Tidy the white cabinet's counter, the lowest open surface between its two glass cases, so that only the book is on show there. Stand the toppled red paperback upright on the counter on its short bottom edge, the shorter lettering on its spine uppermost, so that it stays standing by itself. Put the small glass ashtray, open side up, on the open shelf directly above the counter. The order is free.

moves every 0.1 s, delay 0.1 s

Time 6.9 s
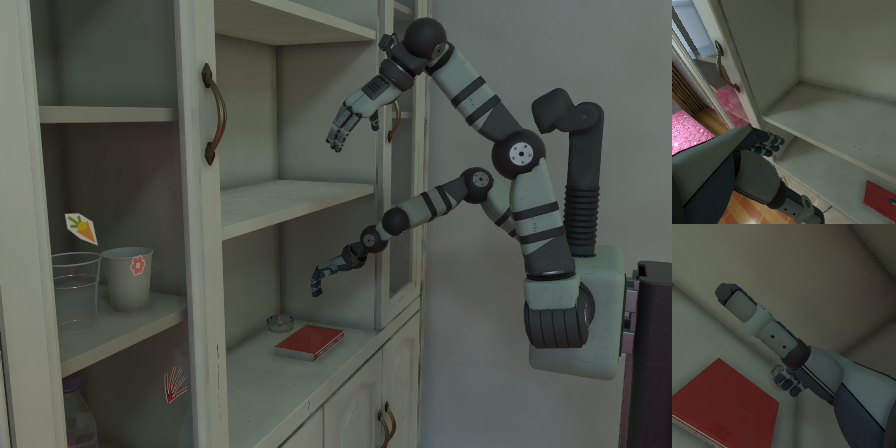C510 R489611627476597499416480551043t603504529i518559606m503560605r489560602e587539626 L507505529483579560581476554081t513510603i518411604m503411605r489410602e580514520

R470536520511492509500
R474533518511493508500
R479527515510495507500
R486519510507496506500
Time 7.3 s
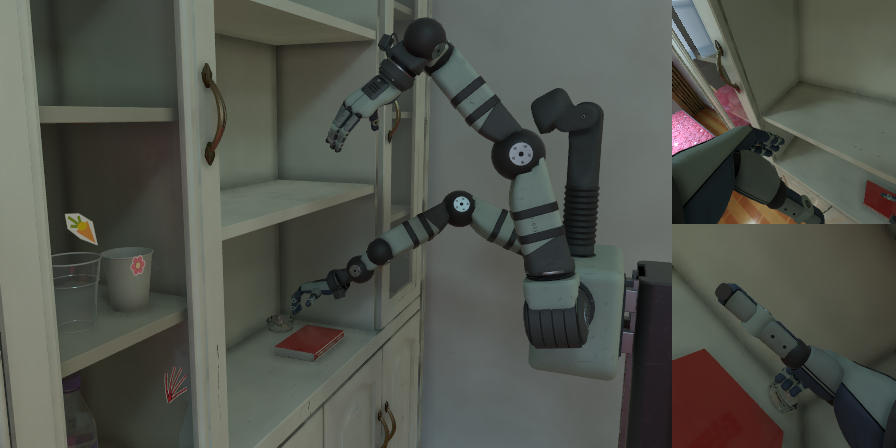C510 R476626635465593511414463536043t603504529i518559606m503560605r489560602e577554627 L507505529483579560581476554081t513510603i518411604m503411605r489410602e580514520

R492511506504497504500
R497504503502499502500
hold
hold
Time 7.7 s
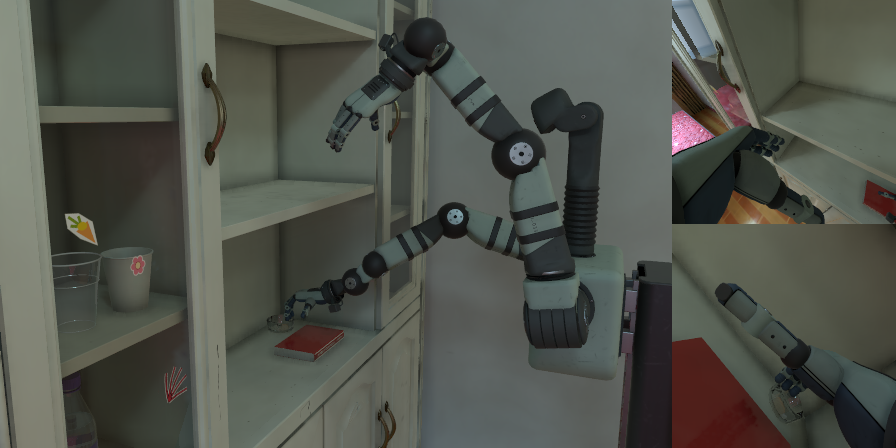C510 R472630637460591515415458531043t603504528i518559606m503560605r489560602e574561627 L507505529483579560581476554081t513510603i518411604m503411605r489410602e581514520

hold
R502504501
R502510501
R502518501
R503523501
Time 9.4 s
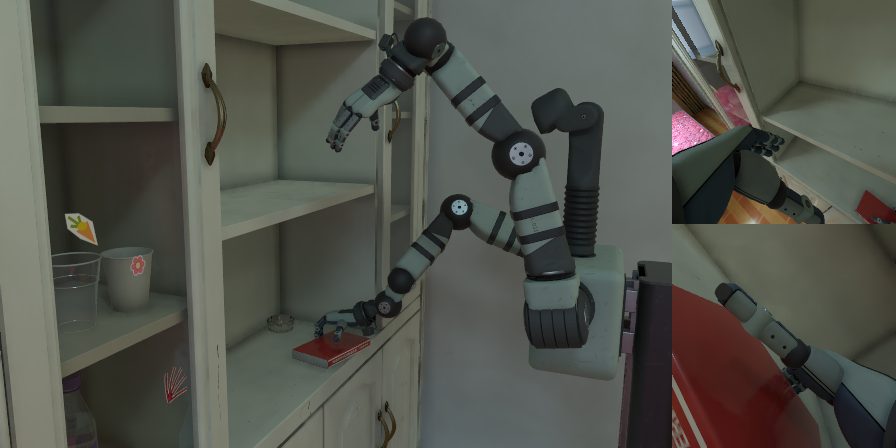C510 R494642629460591515415458532043t603504528i518559605m503560605r489560602e577556629 L507505529483579560581476554081t513510603i518411604m503411605r489410602e580514520

R514499494i500501502
R510498496
R505493498i500500501
R503487499
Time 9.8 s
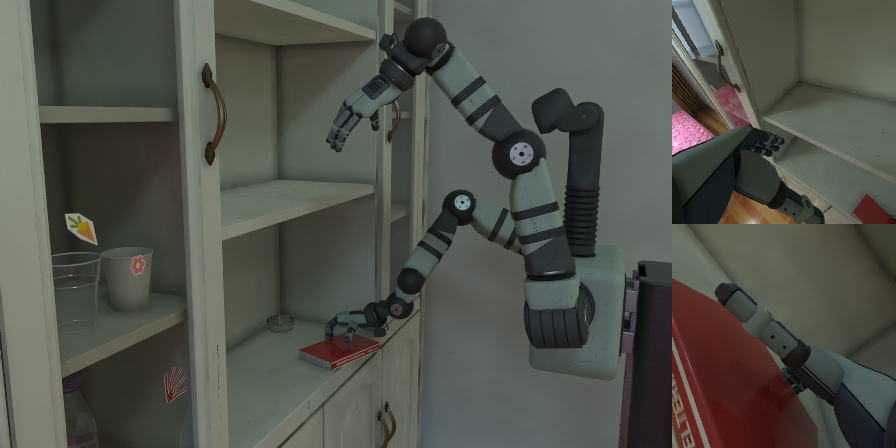C510 R500642626460591515415458532044t603504528i518561606m503560605r489560602e578553629 L507505529483579560581476554081t513510603i518411604m503411605r489410602e580514520

R505476498i500498499
R508467497i500499499
R510468496i500499498
R510476496
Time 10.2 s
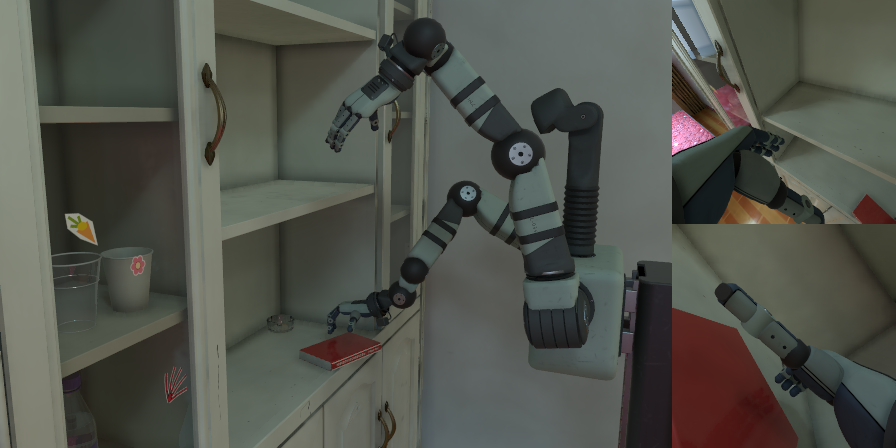C510 R501633625460591515415458532043t603504528i518559606m503560605r489560602e582547629 L507505529483579560581476554081t513510603i518411604m503411605r489410602e580514520

R506488498i500501500
R502496500
hold
hold
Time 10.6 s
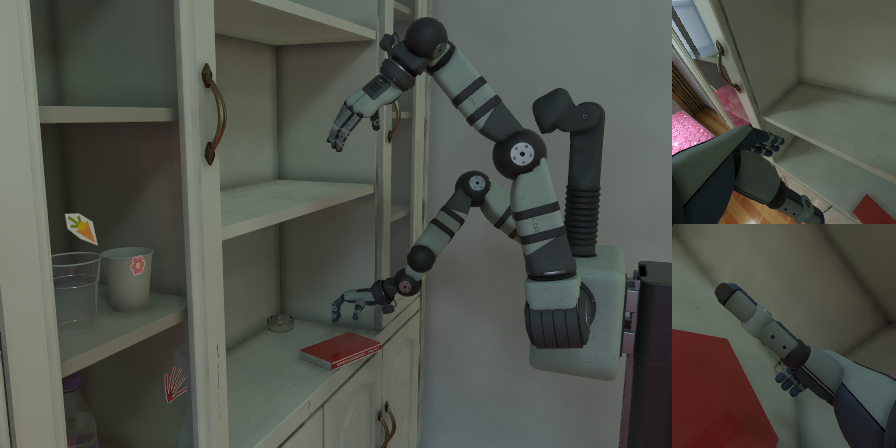C510 R504627624460591515415458532044t603504528i518560605m503560605r489560602e586542629 L507505529483579560581476554081t513510603i518411604m503411605r489410602e580514520

hold
hold
R502498499
hold
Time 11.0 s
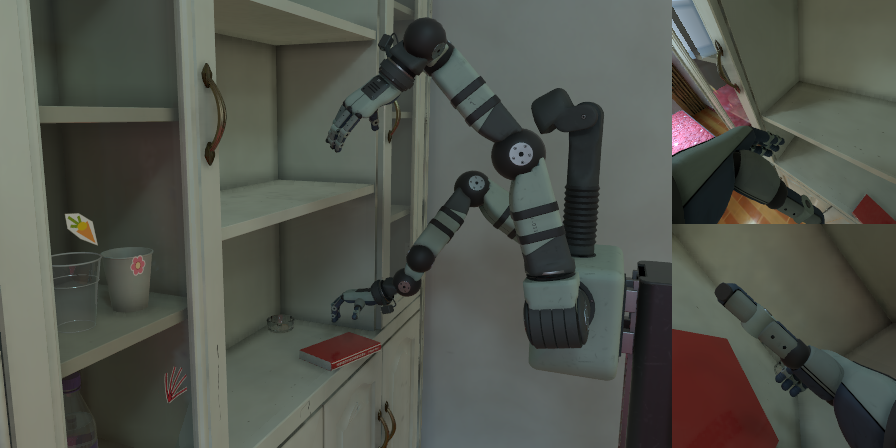C510 R504627624460591515415458532044t603504528i518560605m503560605r489560602e586542629 L507505529483579560581476554081t513510603i518411604m503411605r489410602e580514520

hold
hold
R503498499499498499500t491492528i500517500m500518500r500515501
R507496498498497497500t473488552
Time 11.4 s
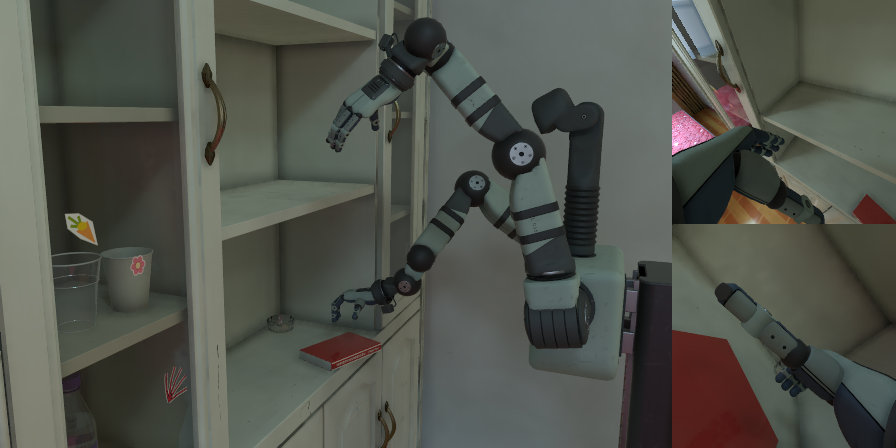C510 R504626624460591515415458532044t603504528i518560605m503560605r489560602e586542629 L507505529483579560581476554081t513510603i518411604m503411605r489410602e580514520

R511493497497495494500t450491562r500514500
R515491496496492492500t429502549
R517490496494489491500t434510527
R519491496493487491500i500501500
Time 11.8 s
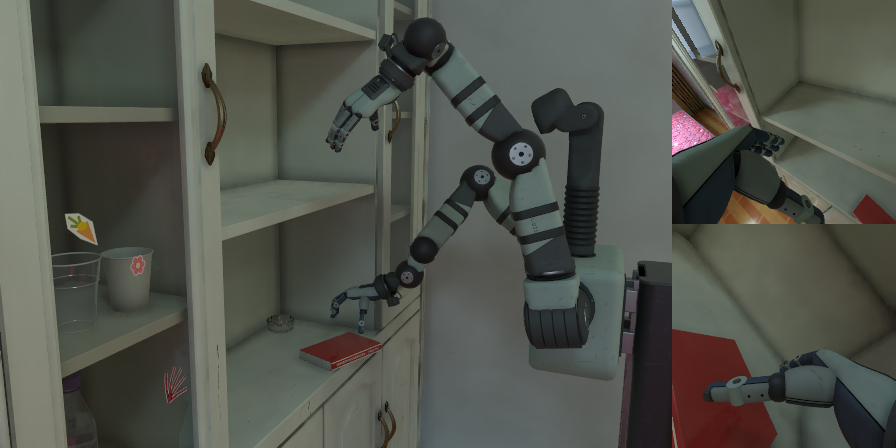C510 R507624622467594508410466527073t555491595i518577605m503578605r489577603e591538633 L507505529483579560581476554081t513510603i518411604m503411605r489410602e580514520

R519492497492485493500t483506501
R518494498492484495500t495502500
R516496498492483497500
R514498499493483500500t499500500
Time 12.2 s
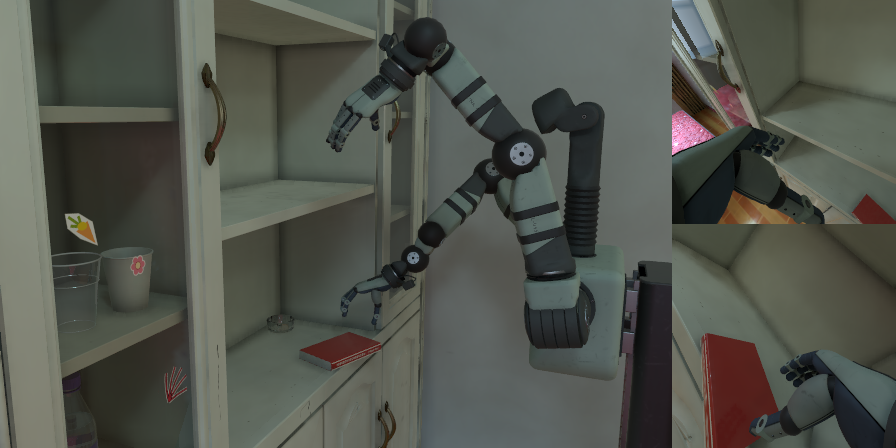C510 R515621620477597492403478510064t514501605i518578605m503578605r489577603e601535644 L507505529483579560581476554081t513510603i518411604m503411605r489410602e580514520

R514502499493483502500
R513504500492483503500
R511506501492483505500
R511509502493484507500
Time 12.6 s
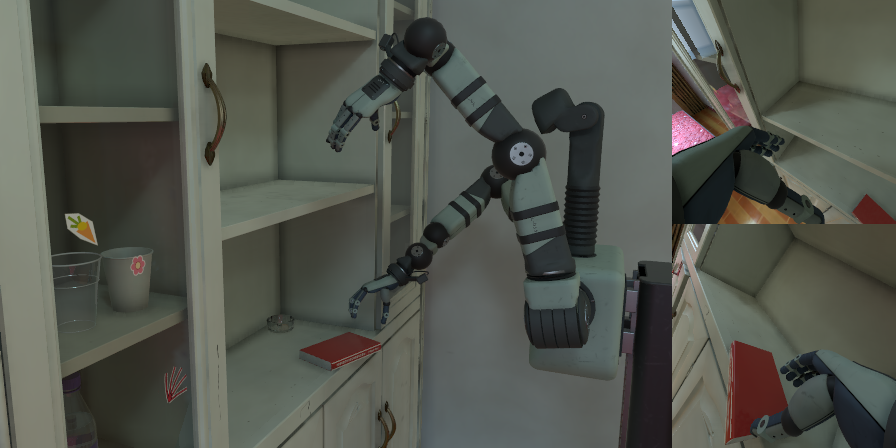C510 R521622620479595476404476488064t513501605i518578605m503578605r489577603e608541657 L507505529483579560581476554081t513510603i518411604m503411605r489410602e580514520

R510510502493485509500
R510511502493486510500
R509513502493487511500
R509514501493487512500
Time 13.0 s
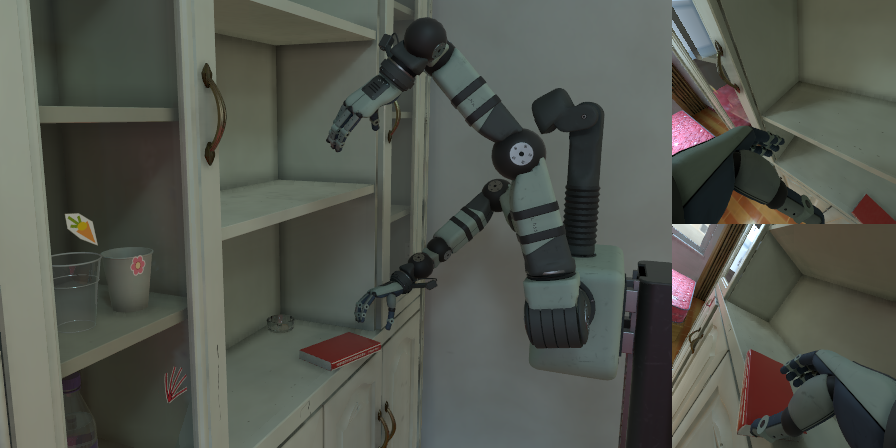C510 R525626620475589462412462470064t513501605i518578605m503578605r489578603e611552667 L507505529483579560581476554081t513510603i518411604m503411605r489410602e580514520

R508514501493489513500
R507514500493490514500
R507515499494491515500
R506515498494493516500
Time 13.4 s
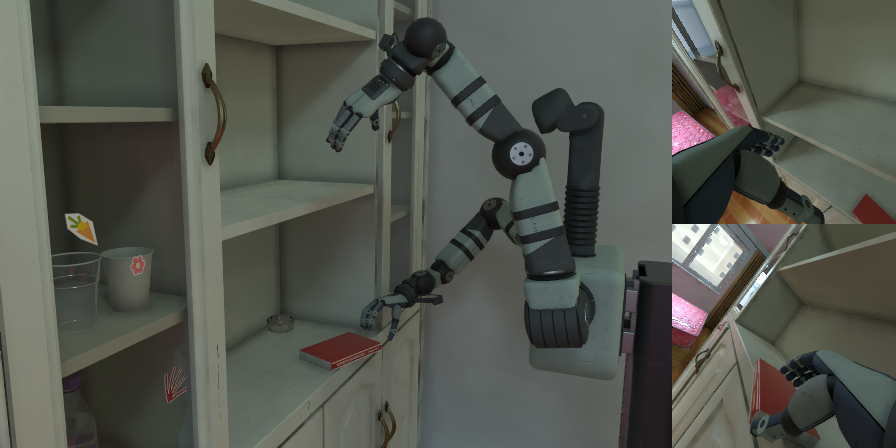C510 R527631620466579448427444461064t513501605i518578605m503578605r489578603e612566673 L507505529483579559581476554081t513510603i518411604m503411605r489410602e580514520

R505514497493495517500
R503513497493496517500
R501513496493498517500
R499512496492500517500
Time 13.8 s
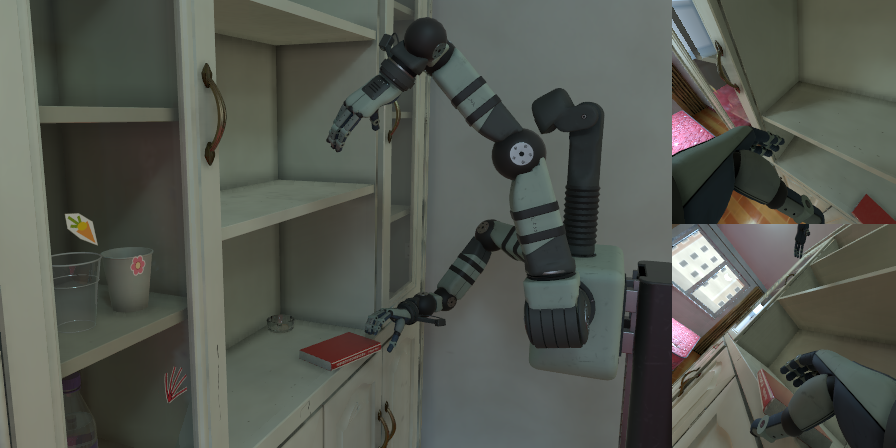C510 R529637619454564438447425461064t513501605i518578605m503578605r489578603e610582674 L507505529483579559581476554081t513510603i518411604m503411605r489410602e580514520

R497510496492503516500
R496508496492505516500
R494505496492507516500e497544487
R492504497492509515500e500544485
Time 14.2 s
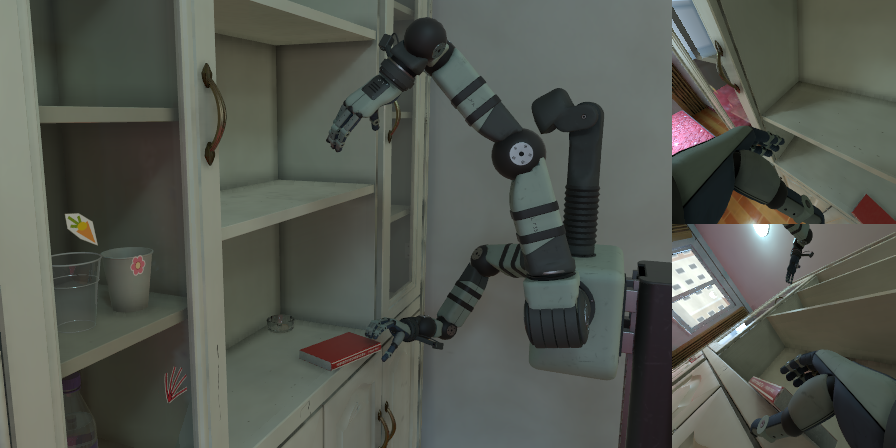C510 R527641618441547434464412470064t513501605i518578605m503578605r489578603e607600671 L507505529483579559581476554081t513510603i518411604m503411605r489410602e580514520

R492502498492510514500e502542484
R492502498492511513500e502541481
R492501499492512512500e502539479
R493501499493513512500e502536476 L501500499
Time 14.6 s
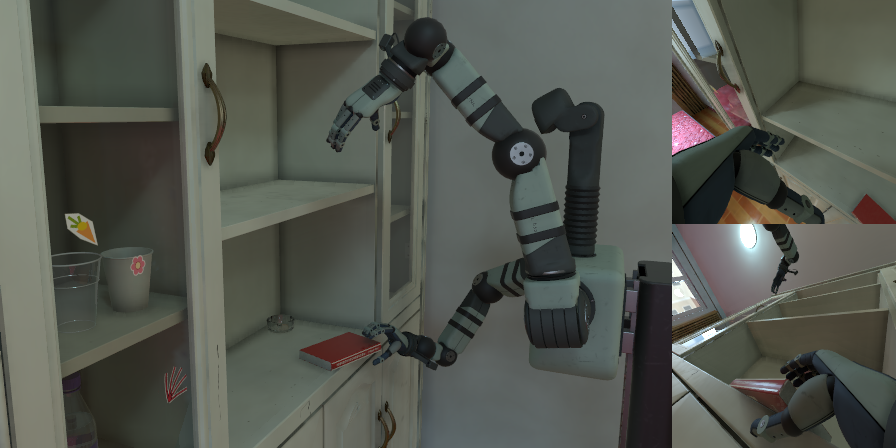C510 R523642617423522440483402486064t513501605i518578605m503578605r489578603e607618665 L507505529483579559581476554081t513510603i518411604m503411605r489410602e580514520

R495501500494512510500e503532477
R496501500495510508500e503527479
R498500501496508506500e502520483
R499500500497506504500
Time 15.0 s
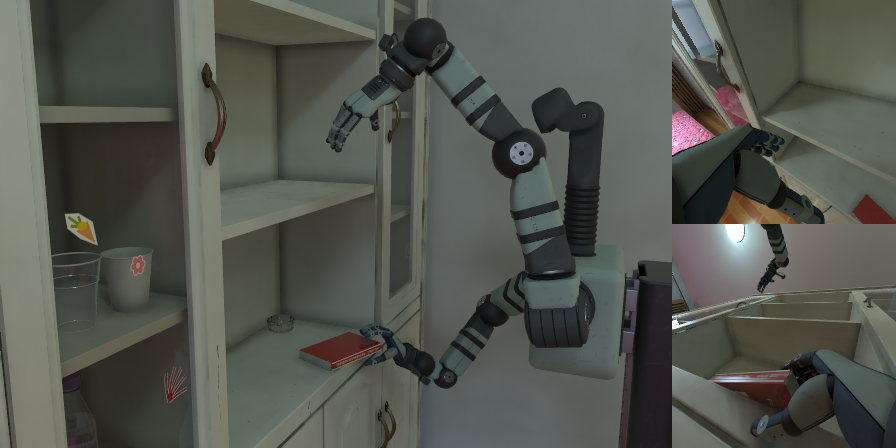C510 R520642618412504452497400497064t513501605i518578605m503578605r489578603e609631656 L507505529483579560581476554081t513510603i518411604m503411605r489410602e580514520

hold
hold
hold
hold
hold
